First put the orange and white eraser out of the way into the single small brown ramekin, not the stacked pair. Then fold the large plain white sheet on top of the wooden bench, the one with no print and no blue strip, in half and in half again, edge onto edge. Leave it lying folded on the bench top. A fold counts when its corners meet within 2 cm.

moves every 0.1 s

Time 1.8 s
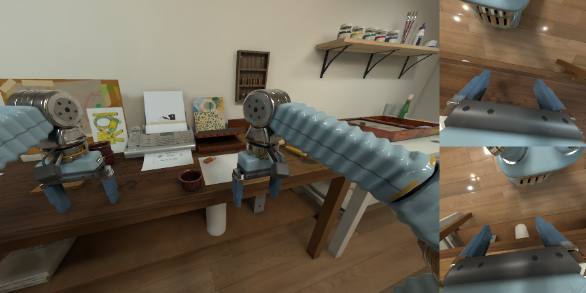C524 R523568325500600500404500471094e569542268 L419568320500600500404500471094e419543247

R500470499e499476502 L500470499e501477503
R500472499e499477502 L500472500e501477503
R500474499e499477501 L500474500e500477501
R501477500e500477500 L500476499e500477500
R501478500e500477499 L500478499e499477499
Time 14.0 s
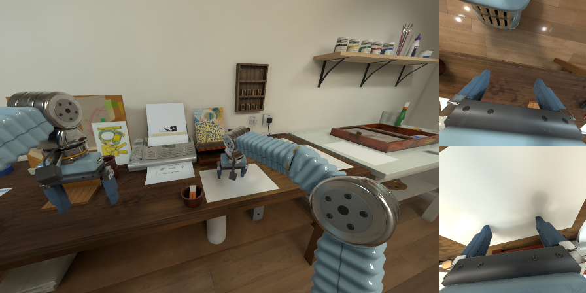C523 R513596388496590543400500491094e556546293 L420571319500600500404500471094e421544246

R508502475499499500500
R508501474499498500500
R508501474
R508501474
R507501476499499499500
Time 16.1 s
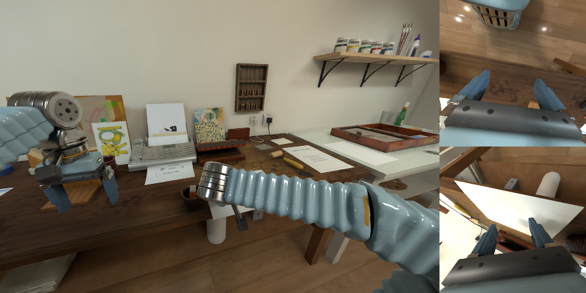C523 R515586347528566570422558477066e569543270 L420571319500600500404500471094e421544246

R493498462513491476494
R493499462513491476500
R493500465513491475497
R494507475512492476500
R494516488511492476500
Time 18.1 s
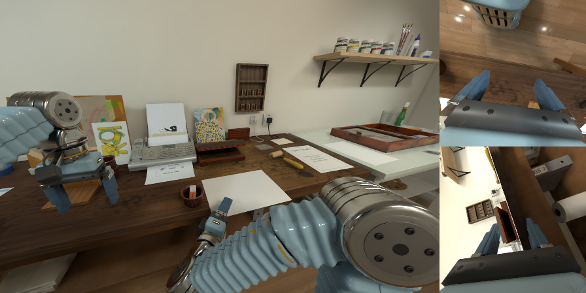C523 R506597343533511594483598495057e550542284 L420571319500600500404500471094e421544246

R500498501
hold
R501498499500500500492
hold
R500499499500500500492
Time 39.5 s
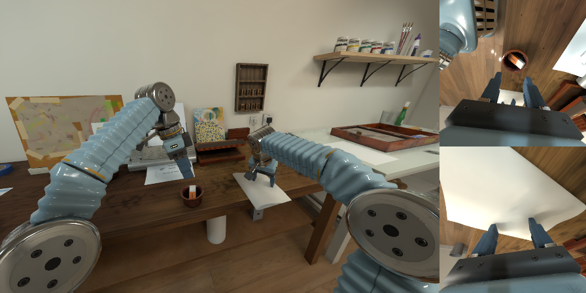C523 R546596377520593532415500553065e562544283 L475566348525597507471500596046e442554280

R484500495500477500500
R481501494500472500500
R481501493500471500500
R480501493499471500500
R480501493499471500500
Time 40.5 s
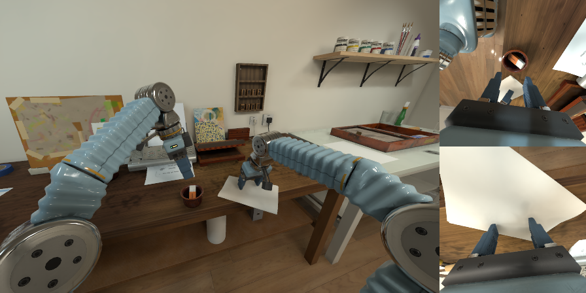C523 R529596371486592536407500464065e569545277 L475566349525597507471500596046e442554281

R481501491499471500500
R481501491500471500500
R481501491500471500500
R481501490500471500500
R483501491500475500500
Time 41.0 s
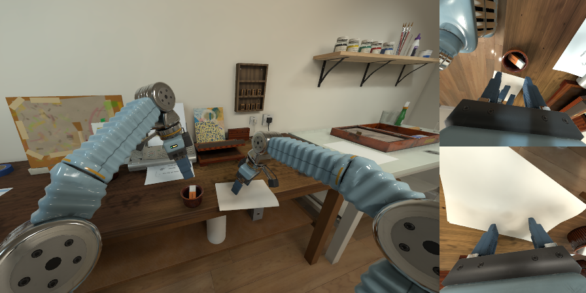C523 R520596367472593525435500424065e568544279 L475566349525597507471500596046e442554281

R490501494500485500500
hold
hold
R499485499
R500471497499501501500
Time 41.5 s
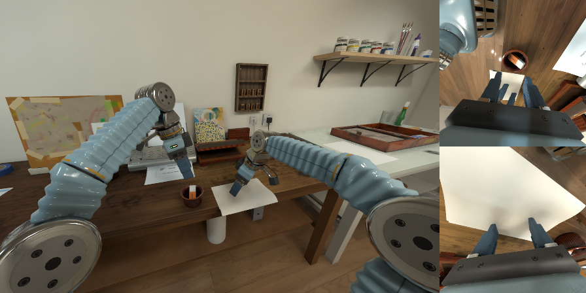C523 R518595366469593521445500416065e566544280 L475566349525597507471500596046e442554280

R504468493498504506500
R509478487496508512497
R515489482494512518500
R517495479493514522500e535509475
R519498477492515524500
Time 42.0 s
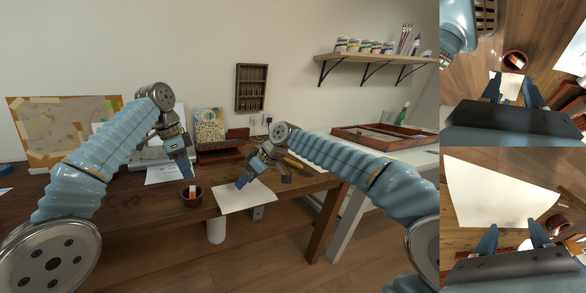C523 R523586360452585520435481426062e576546272 L475566348525597507471500596046e442554280

R519498477492516524500
R520499477492516524500
R519498478492516524497
R520498478492516524500
R520497478492516524500 L501501500
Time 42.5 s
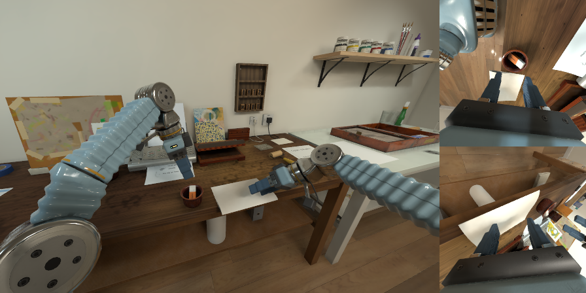C523 R532586349427562527434444450059e593555255 L475566349525597507471500596046e442554280

R522497478492516524500 L510509505500500502500
R522498480492515524497 L520518510499500504500
R521500481492515523500 L527524514499500505500
R518501484492515523500 L528526514499500505500
R512508492493515523500 L526526513499500505500
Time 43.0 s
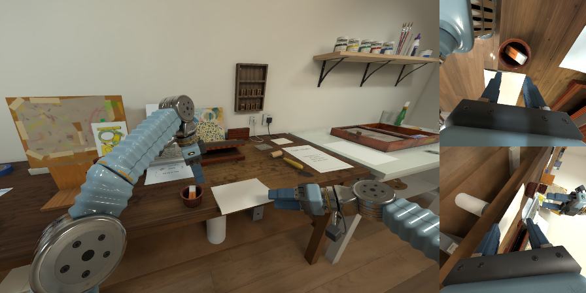C523 R543586340416534542454415476056e602568236 L485575354519598506471500596046e449558286

R507516501493515523500 L523527512498500506506
R502523508493515522500 L518531509497500510500
R499524511493514520500 L512532504497500512500
R498516508496509513500 L506522501498500509500
R498506503
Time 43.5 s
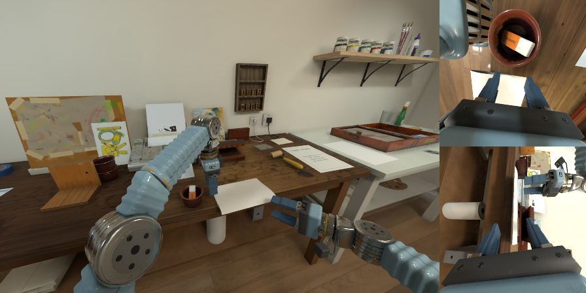C523 R544596343420510559483402495056e610581231 L493590358504600501471500596052e459564291

hold
hold
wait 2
R499498499
hold
hold
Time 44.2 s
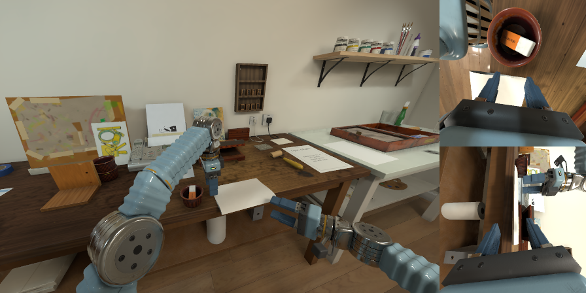C523 R544596343420510559483402495056e611582231 L493590358503600501471500596052e460564292

R497499506 L501507493499499503497
R495499513500499500500 L502516489498498506497
R493498518 L502519490498498506500
R494498518500499500500 L501515495
R493498517500499500500 L500508498
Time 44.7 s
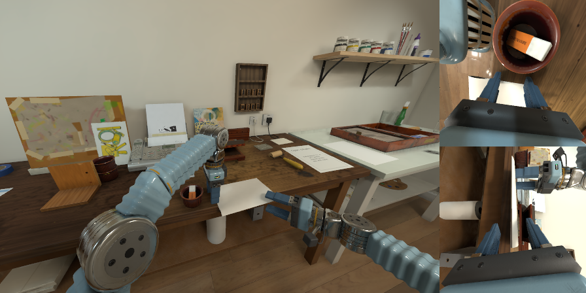C523 R542596351419510558484401495056e613580240 L494597355497600499469500595049e458562289

R495498516500499500500
R496498510
R498498504
hold
R499499499500500500492
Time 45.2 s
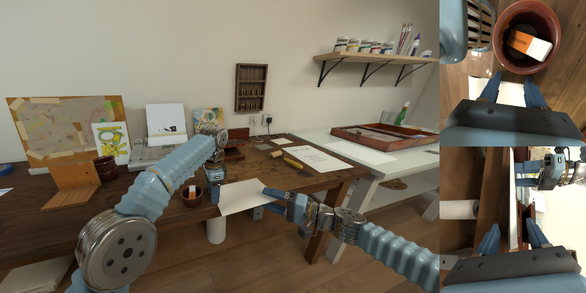C523 R541596355419510557484401495055e614580246 L494597355497600499469500595049e458561289

hold
R500498499500500500492
hold
R499498499500500499492
hold
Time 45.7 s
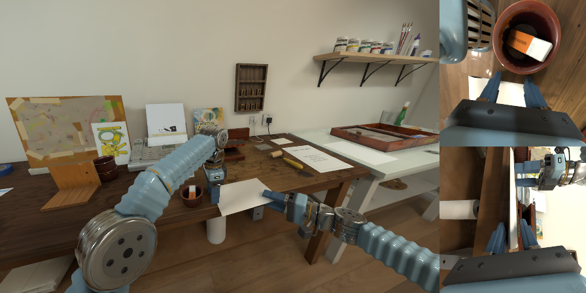C523 R541596355419511557483402495033e614579246 L494597355497600499469500595049e458561289

R499498499500500500492
hold
R500498499500500500492
hold
R500499499500500500493
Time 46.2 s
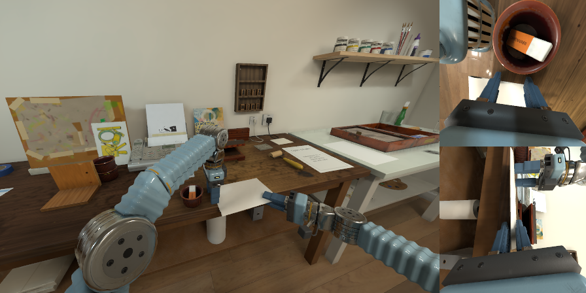C523 R541596355419511557483402495011e614579246 L494597355497600499469500595049e458561289

hold
R499498499501500500496
R499498499
R499498499500500500497
hold
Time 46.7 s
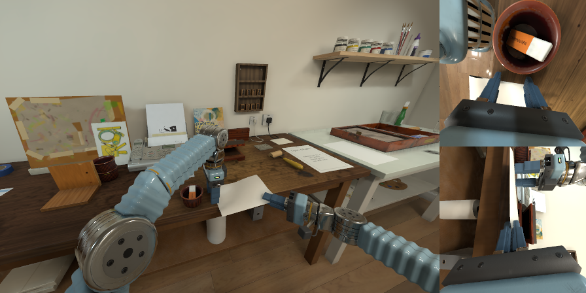C523 R541596355419510557484402495006e614580246 L494597355497600499469500595049e458561289

hold
hold
hold
hold
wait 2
Re504507501
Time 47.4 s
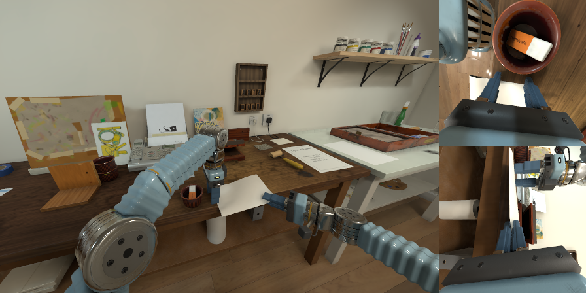C523 R541596355419510557484401495006e614579246 L494597355497600499469500595049e458561289

Re510516502
Re515524503
Re515526504
Re514526505
Re512525506
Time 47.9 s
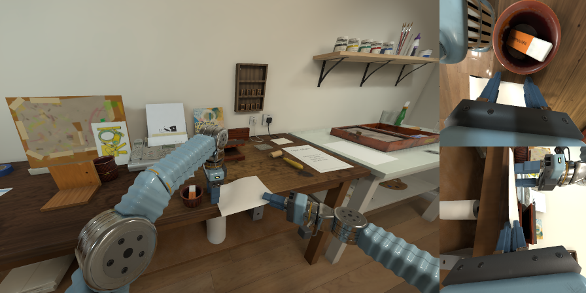C523 R541596355419510557484401495006e620590247 L494597355497600499469500595049e458561289

R499497499502500495500e506512504
R499495499505500484500
R498493498508500474500
R497492498510500469500
R496492498511500468500
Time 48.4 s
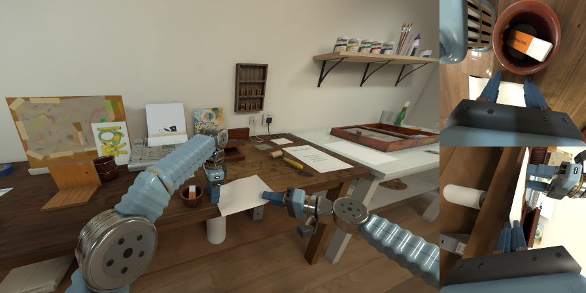C523 R540595354423525559461409487006e615581245 L494597355497600499469500595049e458561289

R496491499511500468500
R496491499510500468500
R496491498510500469500e467469491
R495491498510500469500e468473491
R494491497510500469500
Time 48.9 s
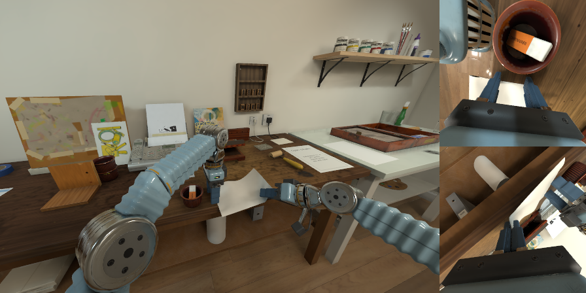C523 R539591354447552567417451473006e598563240 L494597355497600499469500595049e458562289

R493491497510500468500
R492491497510500468500
R491491497510500469500
R490492496511500469500
R489492495511500468500
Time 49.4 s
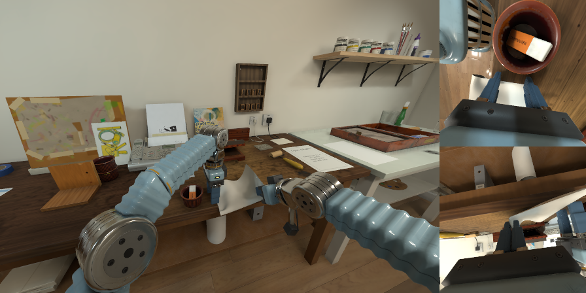C523 R535587353478560577405506469006e581553235 L494597355497600499469500595049e458562289

R487493495510500468500
R486493495510500468500e473489498
R486496495510500468500
R485498495510500469500
R486500495510500469500
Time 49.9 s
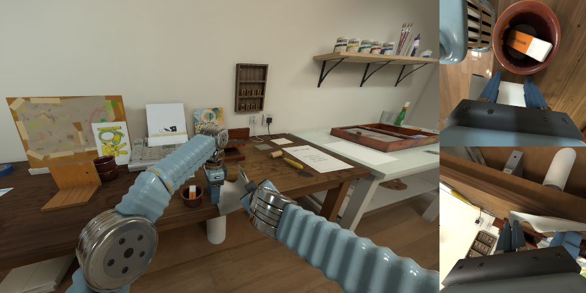C523 R530585351507550586421555474006e567547234 L494597355497600499469500595049e458562289

R485501494511499469500
R485503494511499469500
R484505494510500468500
R484507495510500468500
R485508497509500472500e484489543 L499502500
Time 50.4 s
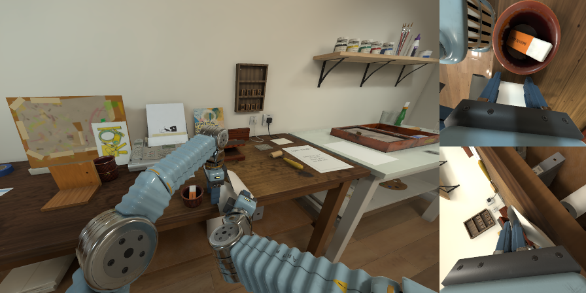C523 R523588348528524593462592487006e558542244 L494597355497600499469500595049e458562289

R487506502507500480500 L498502504
R490504506504500488500 L497502508
R493503509503499492500 L496502511
R494502509503499493500e485497516 L496501511
R493502509503500493500e474498504 L496501511
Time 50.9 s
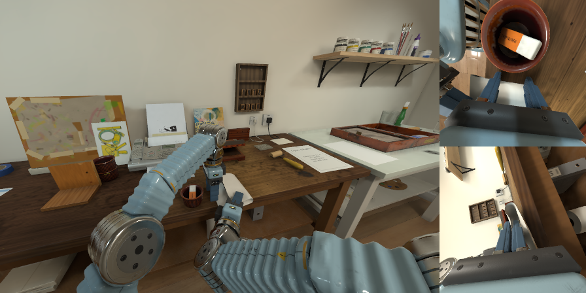C523 R517591351532506595490600497006e551539259 L493597359497600499469500595049e460565292

R493504507502500493500e469499497 L496501509
R495505504501500495500e475500495 L497502505
R498505501500499497500e485500497
R500505499e490500498
R500504499500500499500e491500498
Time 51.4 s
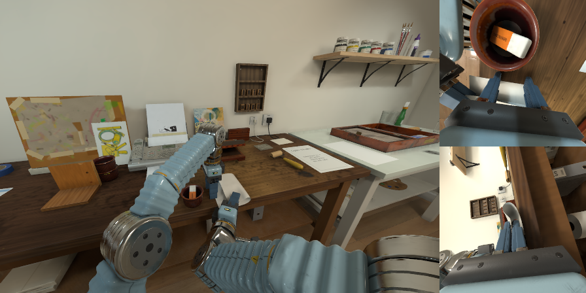C523 R516593353532501595498600500006e540539257 L492597361497600499469500595049e462568295

R500503499
hold
hold
L501491500501500498500
L502481500502500494500
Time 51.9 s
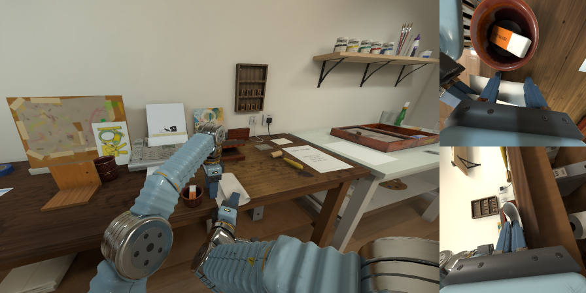C523 R515593353533500595498600501006e539539257 L492597362498600499469500595049e462568295

L503468499505500487500
L502463499506500481503
L502458501508500477500
L504459504508500475504
L512464508508500475500
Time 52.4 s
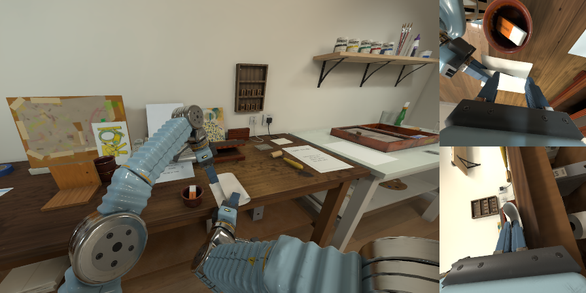C523 R516593354533500595498600501006e539539257 L494578363533594511469500595054e453563291

L521472512507500478500
L531485514505500483500
L538497514504500488500
L540508513502500493500
L537514511502500496500
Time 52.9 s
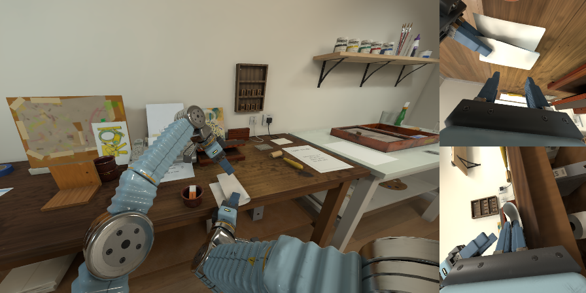C523 R516593353533500595498600500006e539539257 L511575369553583517469500595054e455566294

L525521508500500500500
L513525504499500504500
L505527501498500507500
L502526500498500507500
L500522500498500506500
